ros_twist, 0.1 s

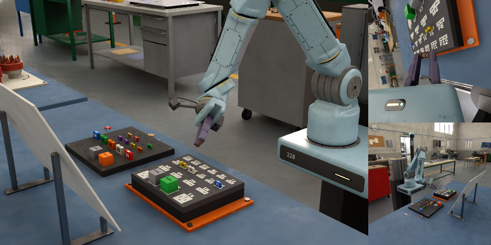R 531 -57 88, 72 48 -51, -3 -70 -71, 18. Base. Camera 1204 792 537, -56 -75 -35, -80 60 -2

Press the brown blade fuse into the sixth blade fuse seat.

twist: {linear: {x: 0.025, y: 0.007, z: 0.013}, angular: {x: 0.63, y: 0.40, z: -0.88}}
gripper: {position: 0.000}
cmd_vel: {linear: {x: 0.000, y: 0.000}, angular: {z: 0.00}}
